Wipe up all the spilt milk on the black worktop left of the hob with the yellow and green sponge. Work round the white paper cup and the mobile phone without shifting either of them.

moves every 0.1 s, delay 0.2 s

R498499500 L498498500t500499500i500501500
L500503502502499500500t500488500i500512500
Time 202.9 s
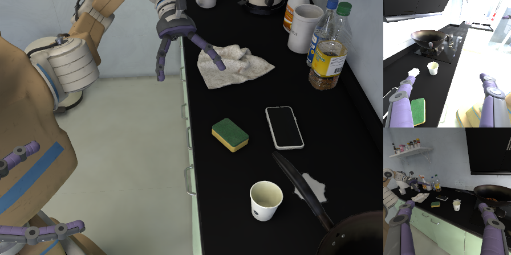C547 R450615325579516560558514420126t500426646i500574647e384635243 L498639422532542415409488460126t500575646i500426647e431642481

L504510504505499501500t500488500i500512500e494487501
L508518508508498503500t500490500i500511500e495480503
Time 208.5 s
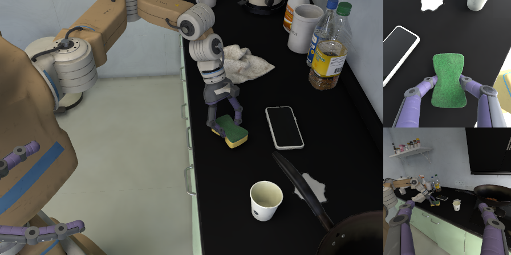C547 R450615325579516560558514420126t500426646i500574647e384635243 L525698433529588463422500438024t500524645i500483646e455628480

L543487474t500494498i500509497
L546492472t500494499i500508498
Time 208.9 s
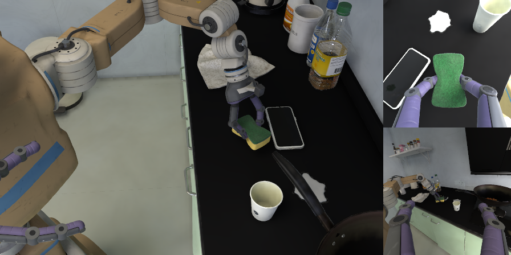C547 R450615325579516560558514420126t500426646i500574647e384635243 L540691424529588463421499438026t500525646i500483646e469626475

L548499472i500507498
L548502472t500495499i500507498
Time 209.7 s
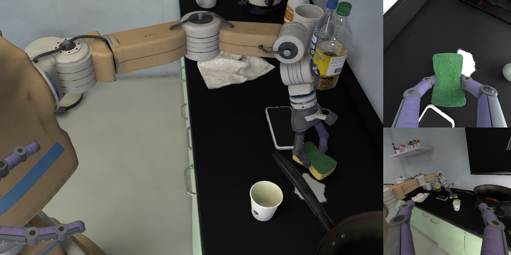C547 R450615325579516560558514420126t500426646i500574647e384635243 L577694403528588462422498438031t500527647i500479647e502627439

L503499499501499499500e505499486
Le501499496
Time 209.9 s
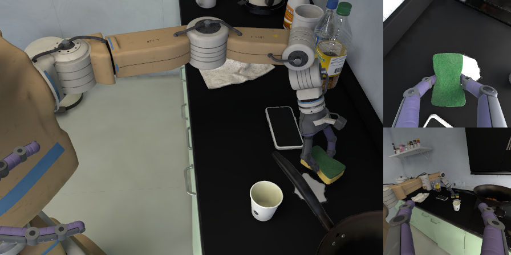C547 R450615325579516560558514420126t500426646i500574647e384635243 L581695401529588463422499437031t500527647i500479647e506626430

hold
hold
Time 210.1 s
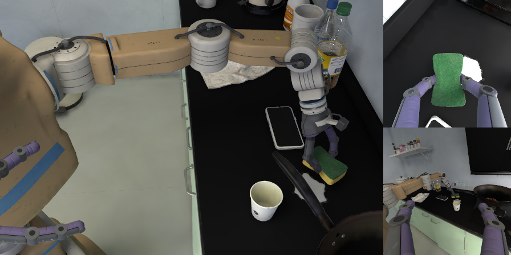C547 R450615325579516560558514420126t500426646i500574647e384635243 L582695401529588463422500437031t500527647i500479647e506626427

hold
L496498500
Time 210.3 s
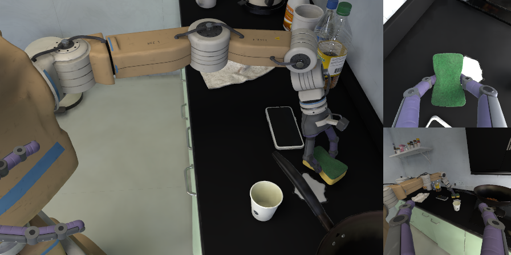C547 R450615325579516560558514420126t500426646i500574647e384635243 L582695401529588464423500437031t500527647i500479647e506626427

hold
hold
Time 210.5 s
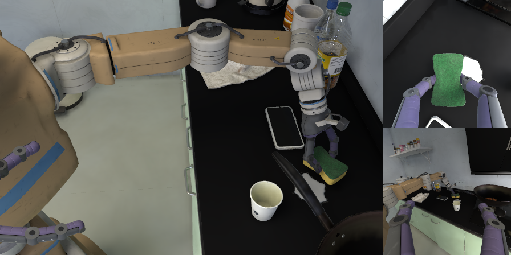C547 R450615325579516560558514420126t500426646i500574647e384635243 L582695401530588464423500437031t500527647i500479647e506626427

hold
L496506499
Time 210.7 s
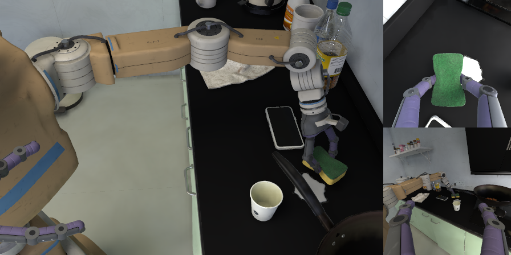C547 R450615325579516560558514420126t500426646i500574647e384635243 L581695401530588464423500437031t500527647i500479647e506626428

L494514498
L491519496
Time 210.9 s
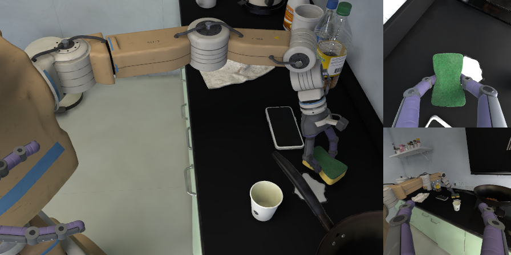C547 R450615325579516560558514420126t500426646i500574647e384635243 L581695401530588464423500437031t500527647i500479647e506626428

L489518493
L483512489
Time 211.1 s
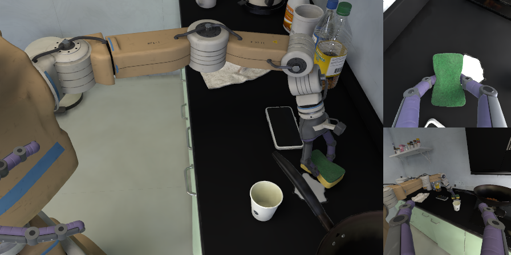C547 R450615325579516560558514420126t500426646i500574647e384635243 L581699401530588464423500437031t500527647i500479647e506628430

L479504485
L476501483t500494498i500511497
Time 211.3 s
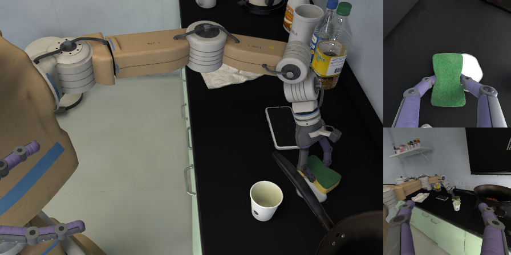C547 R450615325579516560558514420126t500426646i500574647e384635243 L579703399530588464423500437032t500527647i500479647e505630433

L475500482t500493498i500512496
L476500480i500513496
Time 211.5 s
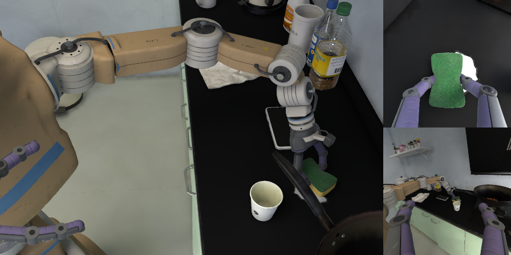C547 R450615325579516560558514420126t500426646i500574647e384635243 L575704396530588464423501436032t500526646i500478647e503632438

L480500479t500493498i500514496
L491500477t500492498i500515496
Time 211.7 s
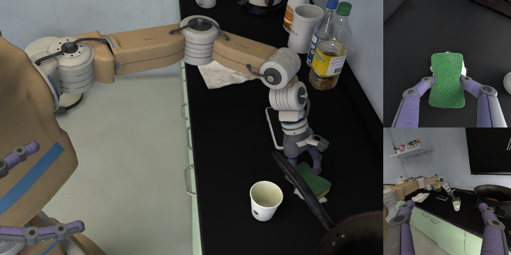C547 R450615325579516560558514420126t500426646i500574647e384635243 L570703392531588464423501436030t500525646i500478647e501632441

L503500477t500492498i500516495
L514499487
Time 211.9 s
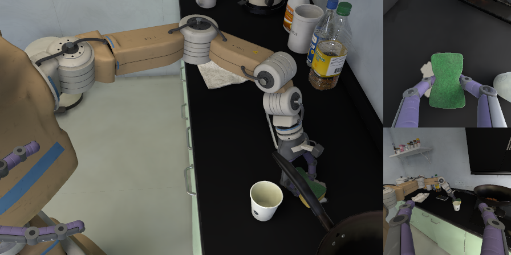C547 R450615325579516560558514420126t500426646i500574647e384635243 L567704388531588464423501436029t500525646i500479647e501632443

L520499500t500493498i500512496
L522499511t500494499i500509498
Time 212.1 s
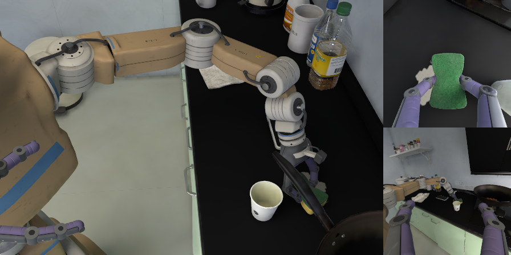C547 R450615325579516560558514420126t500426646i500574647e384635243 L569704384530588464423500437026t500525646i500482646e502633439

L522499516t500495499i500507498
L520500518
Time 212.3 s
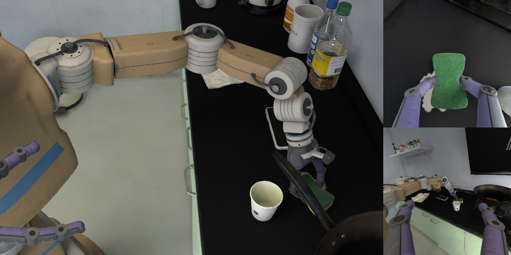C547 R450615325579516560558514420126t500426646i500574647e384635243 L573704385529588463422500437026t500525646i500483646e504633435

L520499518i500506498
L517493516501499500500t500494499e509492452
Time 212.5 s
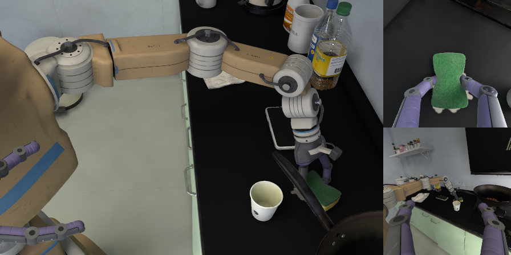C547 R450615325579516560558514420126t500426646i500574647e384635243 L578704388529588463422499437028t500526646i500482646e505633430

L515484513501499499500e505492458
L512475510t500492498i500509497e502491476
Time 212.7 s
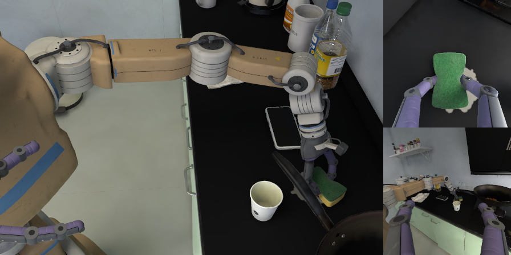C547 R450615325579516560558514420126t500426646i500574647e384635243 L582704391529588463422499437029t500527646i500482646e507632423

L506474506t500491498i500511497
L501482504
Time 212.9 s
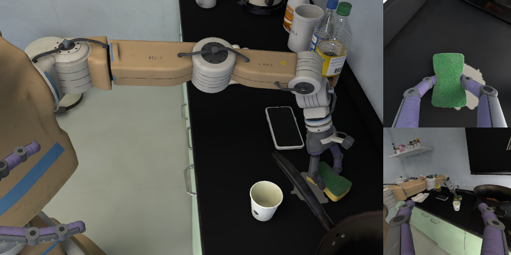C547 R451615325579516560558514420126t500426646i500574647e384635243 L585701394529588463423499437030t500527647i500480647e508630415

hold
Lt500493498i500510497
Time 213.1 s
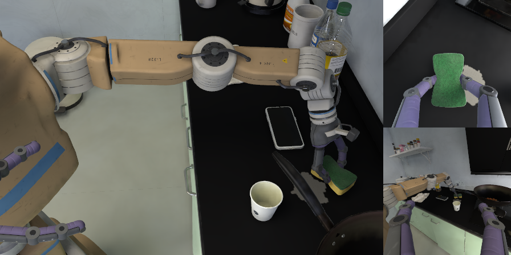C547 R450615325579516560558514420126t500426646i500574647e384635243 L586696395530588463423500437029t500526646i500480647e508628413

Lt500494498i500509497
L496497501t500495499i500507498
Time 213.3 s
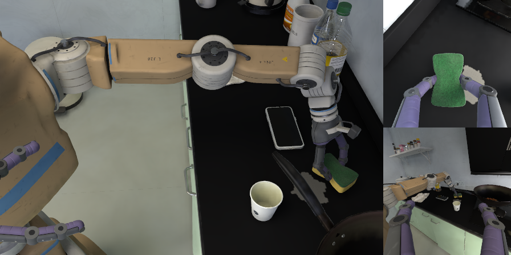C547 R450615325579516560558514420126t500426646i500574647e384635243 L587695395530588464423500436029t500526646i500480647e508627413

L494495509t500496499
L492493519t500495499
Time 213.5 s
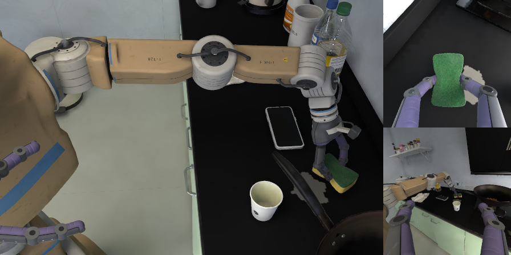C547 R450615325579516560558514420126t500426646i500574647e384635243 L587695395530588464423500436029t500526646i500480647e508627413

L488491531i500509497
L484489538t500493498i500510497
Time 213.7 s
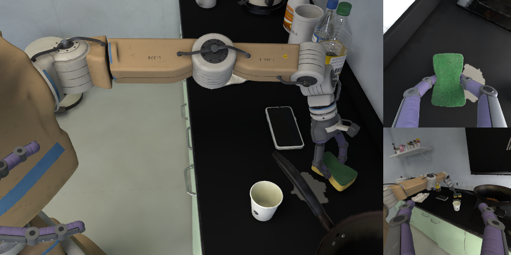C547 R450615325579516560558514420126t500426646i500574647e384635243 L586695398530588464423500436031t500527647i500479647e508627414

L478488544e494494537
L474488546e486497557
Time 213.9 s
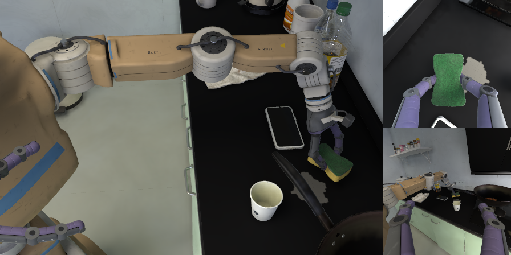C547 R450615325579516560558514420126t500426646i500574647e384635243 L584693405530588464423500436031t500527647i500479647e508625418

L468488546500501500500e475502573
L463489545e468505571
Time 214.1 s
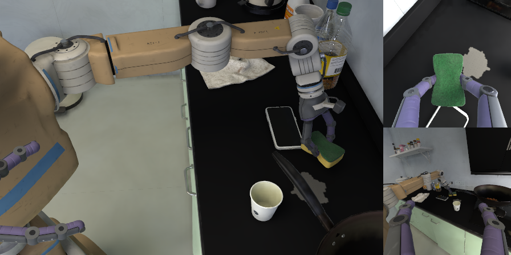C547 R450615325579516560558514420126t500426646i500574647e384635243 L580691414530588464423500436031t500526646i500479647e507624425

L458491539500501500500
L453495534
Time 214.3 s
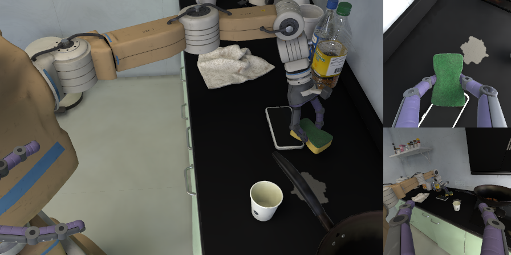C547 R450615326579516560558514420126t500426646i500574647e384635243 L574689423530588464423501437031t500526646i500479647e501624441

L449497527t500493498e457502547
L446500521499501501500e454504541
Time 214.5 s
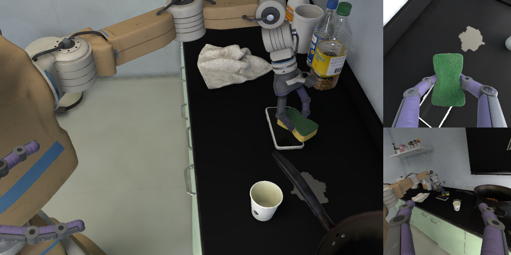C547 R450615326579516560558514420126t500426646i500574647e383635243 L566687431531588464422501437031t500526646i500479647e493625454

L443504512
L442506506i500511496
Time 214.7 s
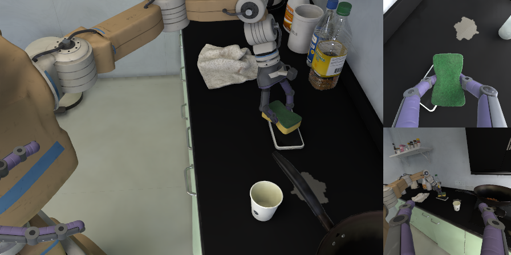C547 R450615325579516560558514420126t500426646i500574647e383635242 L556687437531588465422502437030t500526646i500479647e484625465

L443507499499501501500
L445509495
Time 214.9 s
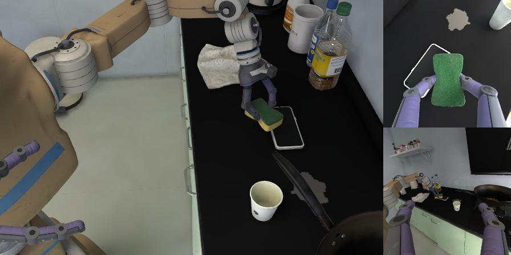C547 R450615325579516560558514420126t500426646i500574647e384635242 L544688439531588464422502437030t500526646i500479647e473626473

L454514490t500493498i500511496
L468520488t500492498i500512496e480512506
